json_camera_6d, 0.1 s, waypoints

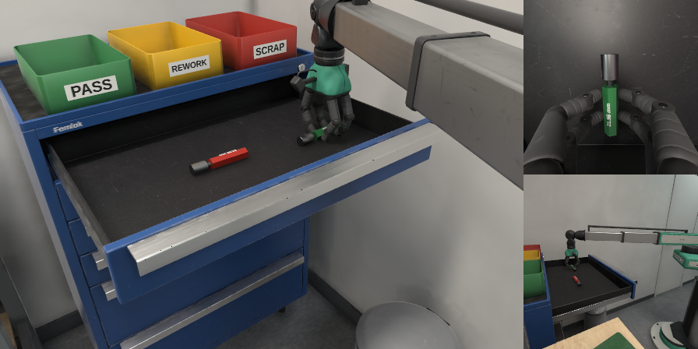R 137 -95 917, 3 85 52, -59 -40 70, 21, tips 18 -18 146, 18 18 146, -18 18 146, -18 -18 146. Camera 1265, -3 -86 -52
{"arm": {"position": [0.137, -0.095, 0.917], "rotation": [-0.808, 0.331, -0.487, -0.588, -0.404, 0.701], "gripper": 0.021, "thumb": [0.018, -0.018, 0.146], "index": [0.018, 0.018, 0.146], "middle": [-0.018, 0.018, 0.146], "ring": [-0.018, -0.018, 0.146]}}

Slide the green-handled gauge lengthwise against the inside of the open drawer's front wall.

{"arm": {"position": [0.133, -0.093, 0.915], "rotation": [-0.654, 0.414, -0.633, -0.756, -0.320, 0.571], "gripper": 0.074, "thumb": [0.018, -0.049, 0.147], "index": [0.018, 0.049, 0.146], "middle": [-0.018, 0.049, 0.147], "ring": [-0.018, -0.049, 0.147]}}
